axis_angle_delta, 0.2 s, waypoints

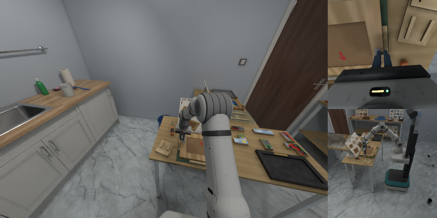R 608 130 870, 0 0 -100, 3 100 0, 8. Base. Camera 11 166 1531, 82 15 -55, 18 -98 0

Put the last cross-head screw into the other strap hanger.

position: 0.8 -1.2 -0.9; rotation: -0.76 -0.63 0.17 0.1; gripper: 0.5
base: 0.0 0.0 0.0
